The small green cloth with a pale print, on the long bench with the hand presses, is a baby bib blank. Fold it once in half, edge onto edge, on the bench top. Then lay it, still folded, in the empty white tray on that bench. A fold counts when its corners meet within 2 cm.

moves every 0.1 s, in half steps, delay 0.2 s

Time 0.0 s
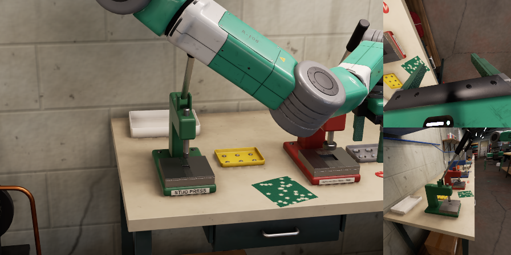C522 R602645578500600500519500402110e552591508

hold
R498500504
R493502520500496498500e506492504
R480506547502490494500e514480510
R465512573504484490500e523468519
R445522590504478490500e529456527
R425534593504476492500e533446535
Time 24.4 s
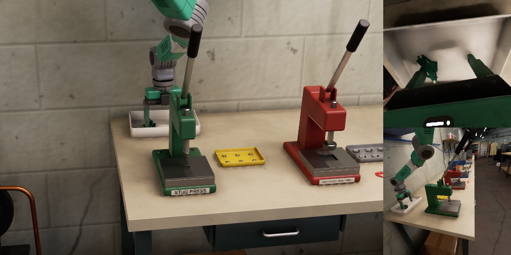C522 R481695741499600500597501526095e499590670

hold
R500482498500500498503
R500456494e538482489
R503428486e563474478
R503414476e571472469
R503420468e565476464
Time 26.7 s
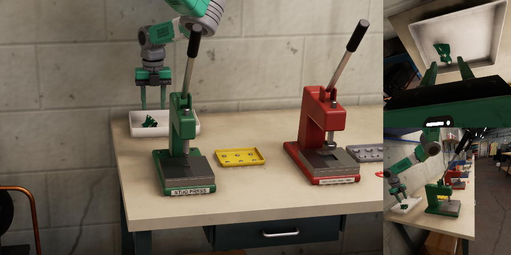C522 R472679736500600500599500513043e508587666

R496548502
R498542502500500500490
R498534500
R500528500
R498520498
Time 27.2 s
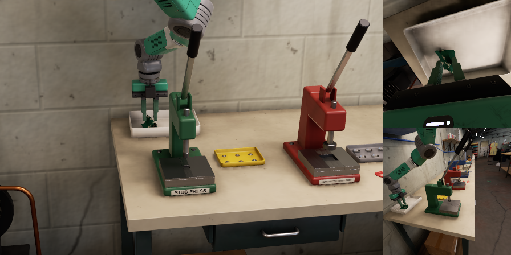C522 R471690737500600499599500512023e501590668

R498514500
hold
hold
hold
hold
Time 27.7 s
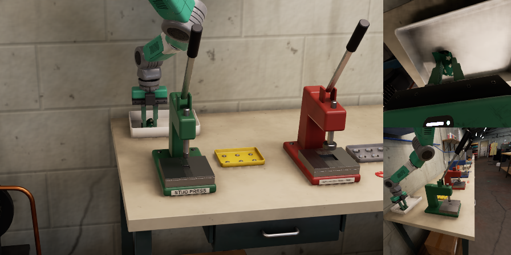C522 R471694737500600500599500512023e499591669

hold
R500500500500500500492
R498500500500500500490
R498500500500500500494
hold
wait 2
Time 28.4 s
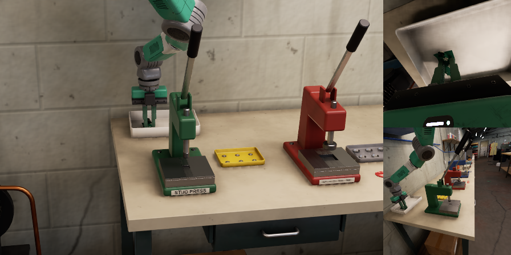C522 R470694737500600500599500512014e499591669

hold
R500502498
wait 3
R500504498500500508500
R500506500499500516500
R500506498497500518500
R500508498497500514510
R500508498500500508506
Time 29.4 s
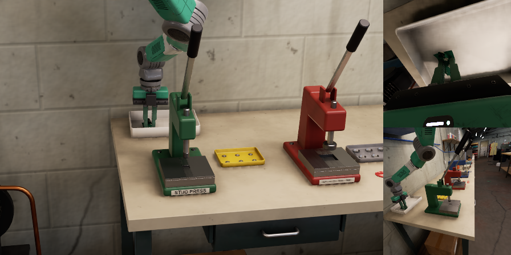C522 R470695737495600500599505512014e499592667

hold
hold
R498506498500500498500
R498508498500500492500
R496508498503500484500
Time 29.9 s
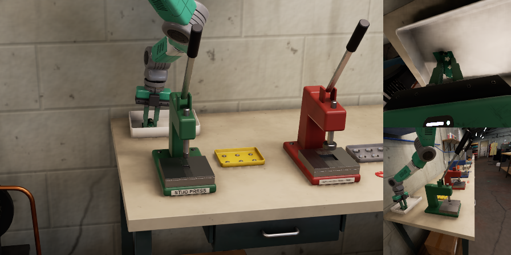C522 R471695737488599499599512512019e499592667

R498508498503500484500
R500508498500500488507
R502506498500500494500
R506508498500500496515
R508508498
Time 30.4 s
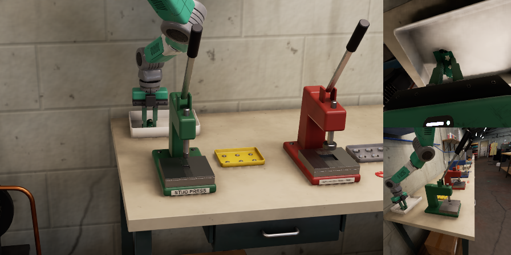C522 R471695737499600500599501512027e498592668

R508508498
R510508498
hold
hold
hold
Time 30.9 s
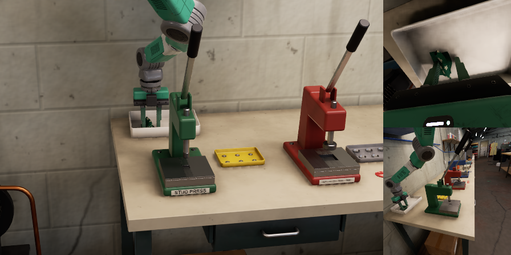C522 R472695738499600500599501512036e498592668

hold
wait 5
R502500496500500496500e504494504
R502492496500500494500
R496490504503500486500
R488492510503500480500
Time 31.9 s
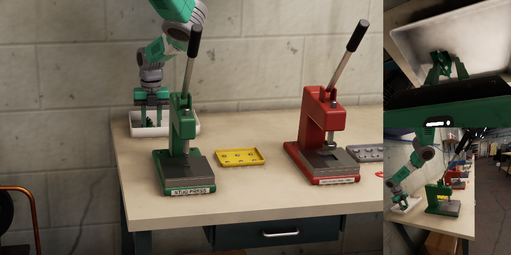C522 R472695737501600500599499512036e499591668

R488502508503500480500
R496510502501500486493
R496510498500500492500
R492504498500500496491
R490506498
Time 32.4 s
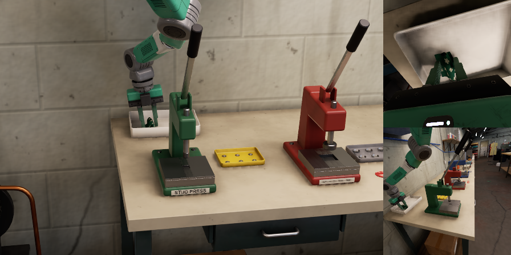C522 R470695739515599502598485512028e495590672

R490506498
hold
hold
hold
R498506498500500512500
R498508498497500520500
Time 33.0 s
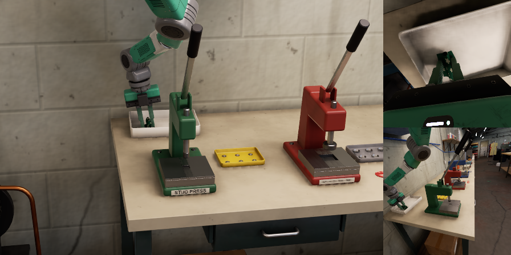C522 R469695739515599502598484512021e494591672

R502508496497500522500
R500510498497500520497
R500510498497500514490
hold
R502508496500500500509
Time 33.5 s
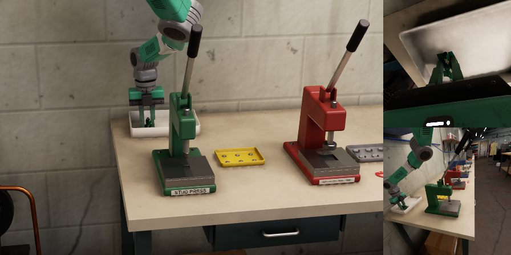C522 R469695739500600500599500512012e496592670

hold
hold
hold
hold
hold
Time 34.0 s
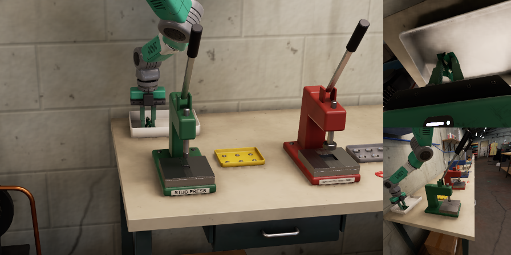C522 R469695739499600500599501512021e496592670

R498508496500500504500
R498508496500500506500
hold
hold
R500508496500500502500
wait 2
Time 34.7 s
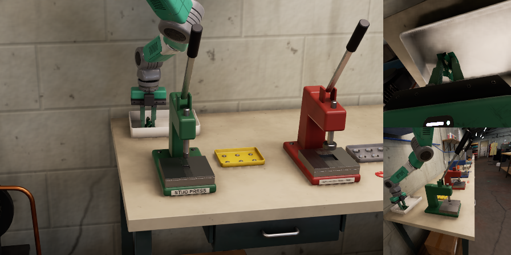C522 R469695739497600500599503512021e497592669

R498508496500500500500
R500510496500500498505
R502510496
R506508496498500500506
R508508496
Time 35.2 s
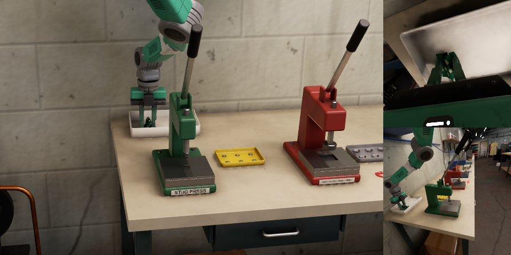C522 R469695739498600500599502512026e497592669

R508510498500500500508
R510510496
R510508496
hold
hold
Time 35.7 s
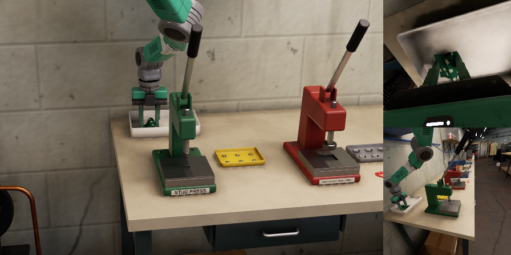C522 R470695739499600500599501512039e497592669

hold
R506508496
R510508496500500500503
R510508498
R506508498500500498509e500496506
R508508498
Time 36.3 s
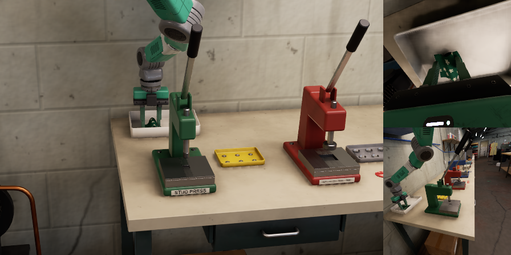C522 R472696739499600500599501512041e497592669

R510508498
R508508496500500502497
R504508496500500500490
hold
R498508496500500500510
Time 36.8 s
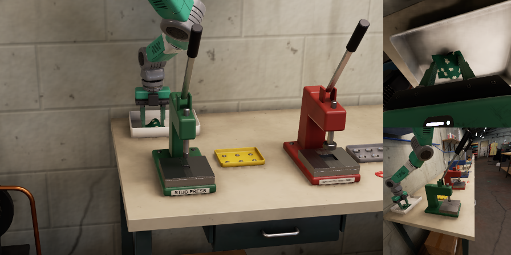C522 R474696739500600500599500512041e498591670

hold
hold
hold
R502508496500500502508
R506508498500500502516
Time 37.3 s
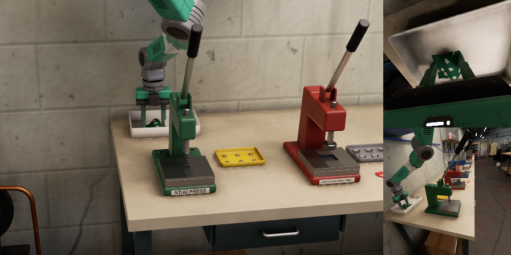C522 R474696739500600500599500512050e498591670

R510508498
R512508498500500500508
R512508498
R512508496498500500508
R514508497
